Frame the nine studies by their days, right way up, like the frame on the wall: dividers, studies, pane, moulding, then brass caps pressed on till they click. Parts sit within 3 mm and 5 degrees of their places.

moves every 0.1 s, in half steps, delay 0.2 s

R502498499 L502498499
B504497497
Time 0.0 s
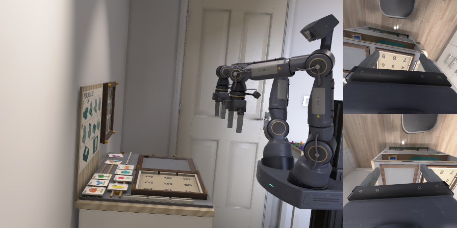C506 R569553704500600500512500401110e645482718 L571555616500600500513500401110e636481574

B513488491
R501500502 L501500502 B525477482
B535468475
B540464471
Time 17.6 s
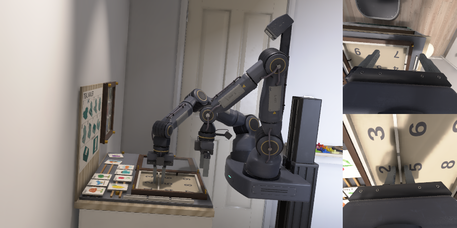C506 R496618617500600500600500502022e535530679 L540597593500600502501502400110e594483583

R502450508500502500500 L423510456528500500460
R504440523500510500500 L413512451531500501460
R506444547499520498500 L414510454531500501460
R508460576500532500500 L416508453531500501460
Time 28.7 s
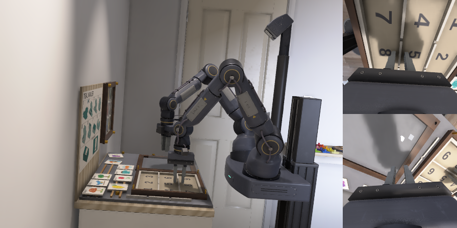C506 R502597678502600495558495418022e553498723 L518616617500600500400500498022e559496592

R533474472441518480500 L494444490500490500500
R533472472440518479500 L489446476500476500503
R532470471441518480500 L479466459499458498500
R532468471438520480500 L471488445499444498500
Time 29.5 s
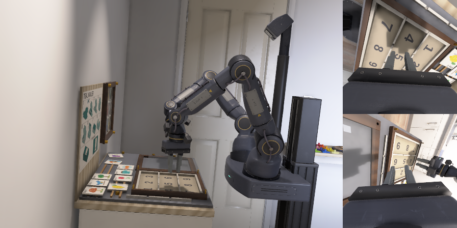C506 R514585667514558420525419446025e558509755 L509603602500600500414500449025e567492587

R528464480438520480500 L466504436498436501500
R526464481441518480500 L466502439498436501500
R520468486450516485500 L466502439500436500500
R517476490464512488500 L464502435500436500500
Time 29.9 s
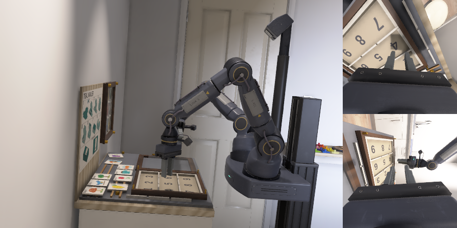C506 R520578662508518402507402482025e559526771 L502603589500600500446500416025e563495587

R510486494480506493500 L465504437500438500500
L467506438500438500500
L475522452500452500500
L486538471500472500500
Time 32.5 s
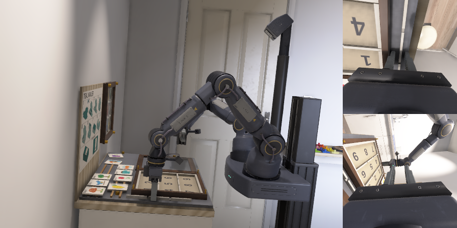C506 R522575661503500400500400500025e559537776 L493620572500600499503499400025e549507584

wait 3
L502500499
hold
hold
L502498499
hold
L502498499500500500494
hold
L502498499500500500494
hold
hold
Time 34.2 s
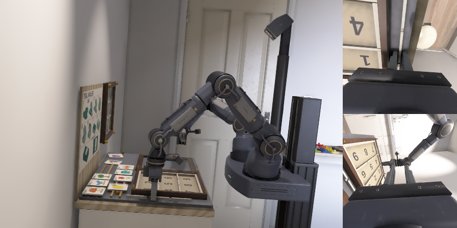C506 R522575661503500400500400500025e559537776 L493620572499600500503500400013e549508584

L502498499500500500497
L503498501
hold
L503490501
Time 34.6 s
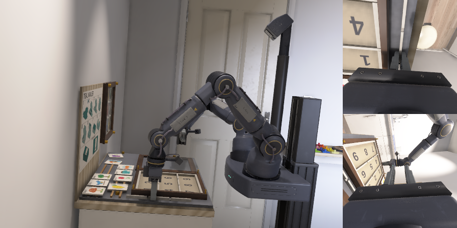C506 R522575661503500400500400500025e559537776 L493621572500600500503500400006e549508584

L502476499
L502460499500500500504
L502450499
L502434508504500500500
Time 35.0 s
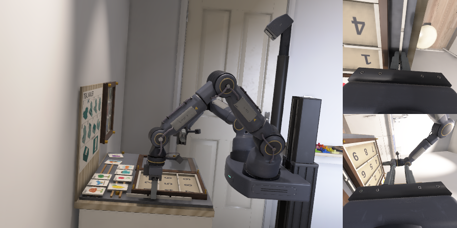C506 R522575661503500400500400500025e559537776 L493618572499600500503500400005e551505584

L505422520511500499500
L510424550525500500500
L516442585544500501500
L522460612560500501500
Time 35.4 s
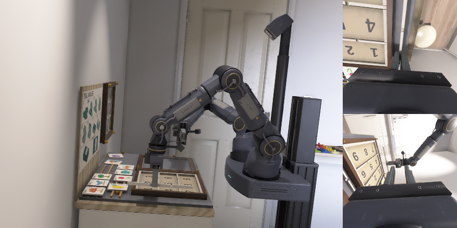C506 R522575661503500400500400500025e559537776 L493604575500600505503505400005e558499583

L522466621564502500500
L522464625567502501500
L523462622567500501500
L524460620567500501500
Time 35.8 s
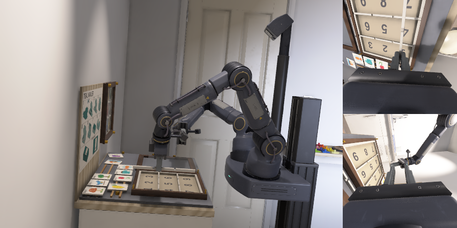C506 R522575661503500400500400500025e559537776 L496596594499592539502539408005e562499578

L524458620567500501500
L523458618566500499500
L523458618568500498500e474538474
Re499510503 L523458618569500500500
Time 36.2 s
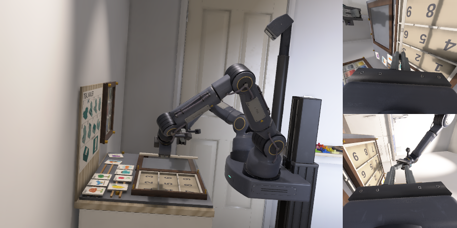C506 R522575661503500400500400500025e559537776 L501587622498561579501579439005e563503570

L522456612567500501500
L520460597558498502500
L517468575546498500500
L513480548530500499500
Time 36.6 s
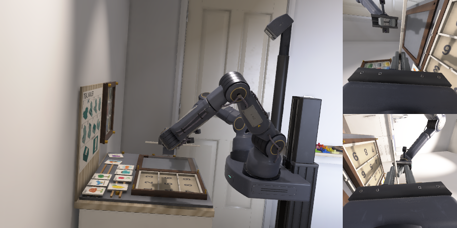C506 R522575661503500400500400500025e559538777 L504579644498523597500597477005e557511566

L506490519513500499500
hold
hold
hold
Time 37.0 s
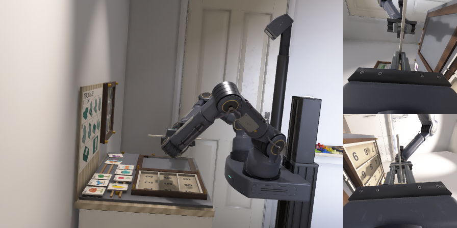C506 R522575661503500400500400500025e559538777 L506574654497500600500600500005e552519564

hold
R465498483
R433496467
R448496460
R481496467
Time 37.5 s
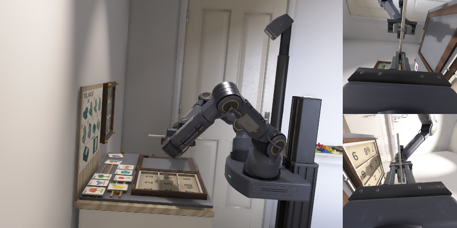C506 R519575660503500400500400500025e557539775 L506574654497500600500600500005e552519564

R501498481
R503498494
hold
hold
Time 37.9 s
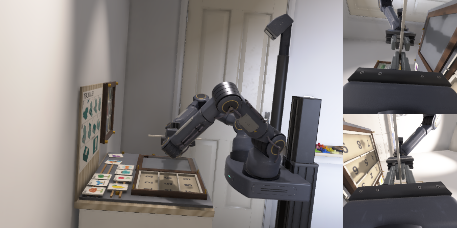C506 R512575653503500400500400500025e550541770 L506574654497500600500600500005e552518564

R503498501500500500494
hold
R503498501500500500494
R502500499500500500494
hold
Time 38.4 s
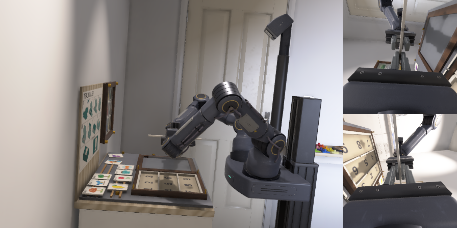C506 R512574653503500400500400500019e550541770 L506574654497500600500600500005e552519564

hold
R503498501
R503498501500500500495
hold
R502498499500500500497
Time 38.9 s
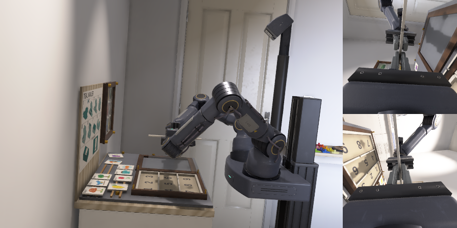C506 R512575653503500400500400500008e550541770 L506574654497500600500600500005e552519564

hold
hold
hold
R503498501498500501497
R503498501498500501504
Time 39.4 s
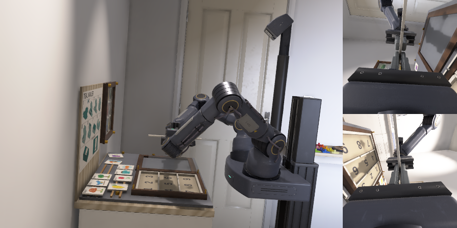C506 R512575653503500400499400500006e550541770 L506574654497500600500600500005e552519564

hold
R502498499500500500500
hold
hold
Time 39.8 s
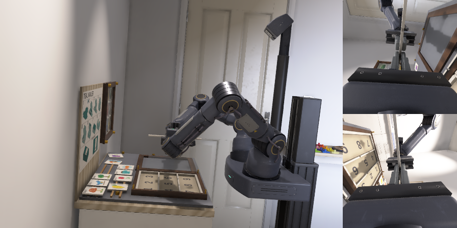C506 R512575653503500400500400500005e550541770 L506574654497500600500600500005e552518564

L503500501500500500519
hold
hold
hold
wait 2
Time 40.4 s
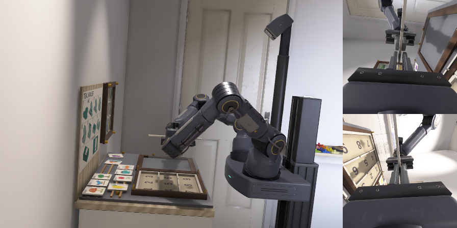C506 R512574653503500400500400500005e550541770 L506575654497500600500600500025e552519564

L503498489
L503498469
R502504495507500501500 L502498451
R501514486519500501500 L503498448
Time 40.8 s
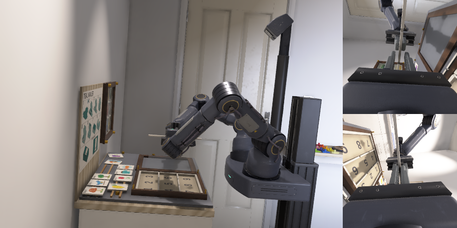C506 R512574653503500400500400500005e550541770 L506574653497500600500600500024e553519563

R500526475535500501500 L499502441494500501500
R498538464551500501500 L495508430485500502500
R496544461560500501500 L487516427470500501500
R495546459564500500500 L476526433453500499500
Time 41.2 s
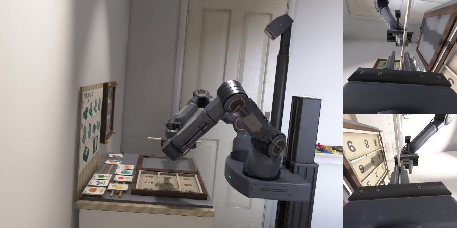C506 R512578649503517401500401483005e549534766 L506575641497503600500600497024e557517560

R496544464564502500500 L470532443442502498500
R496544464565502502500 L467536445436502500500
R495540466565500502500 L467534445436500500500
R496540468564500500500 L468534442437500499500
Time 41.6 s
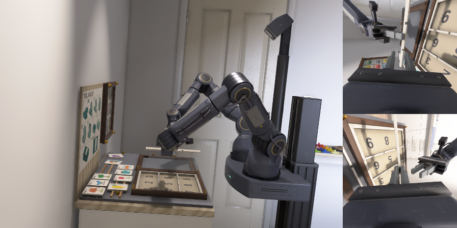C506 R511588641502559419501419441005e548511743 L501581627498536593501593464024e561509564

R498538467564500500500 L468532440436500500500
R498540467565500502500 L468532440436500500500
R497536470564500503500 L468528440436500501500
R498534471564500503500 L467528438436500501500
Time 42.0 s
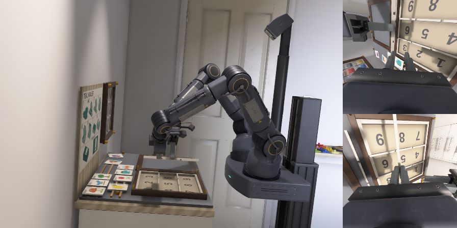C506 R509597634502589454502454411005e552498710 L494588615499574567502567426024e561502573

R498540476554502502500 L469526437437500499500
R499550482539502501500 L469526437436500500500
R501552493522500499500 L473524444442500498500
R502542499 L479516459454500500500
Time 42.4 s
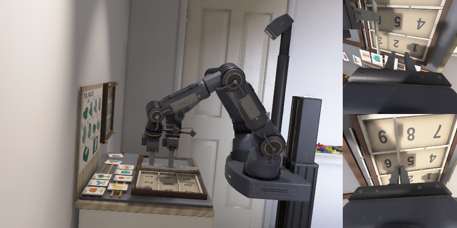C506 R508605628500600494501494400005e556502679 L487594601500596528503528404024e557500584

R504530500 L487510473469500499500
L496502489
R503502501
hold
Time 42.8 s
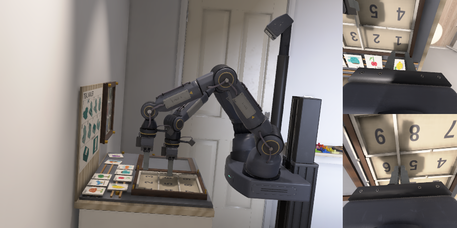C506 R508613628500600500502500400005e555508671 L483597593501600501503501400024e552501594

hold
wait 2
R502498503 L503500505498500501500
hold
L503498505
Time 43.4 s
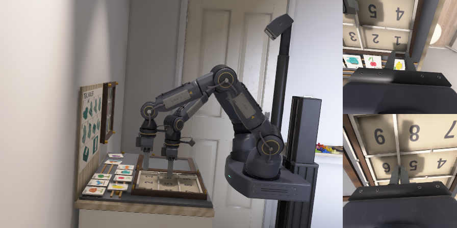C506 R508613628500600500502500400005e555508671 L483597592501600501503501400024e552501594

hold
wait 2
R501502502501500502500
R501504502
R501508502
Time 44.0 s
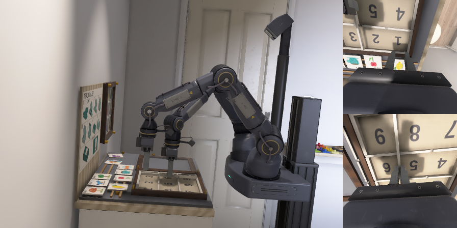C506 R508613628500600500502500400005e555508671 L483597593500600500503500400024e552501594

R502510503
R502510503
R501510502
R503510501
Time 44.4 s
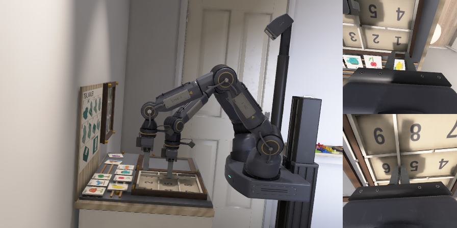C506 R508615628500600500502500400005e554509670 L483597593500600500503500400024e552501594

R503510501
R503514501
R501498502
hold
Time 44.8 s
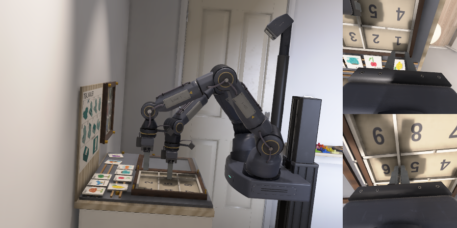C506 R508616628500600500502500400005e554510670 L483597593500600500503500400024e552501594

hold
hold
hold
hold
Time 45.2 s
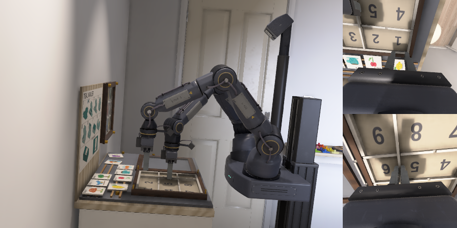C506 R507616628500600500502500400005e554510670 L483597593500600500503500400024e552501594

hold
R504500503
hold
R505502502
R504502500
hold
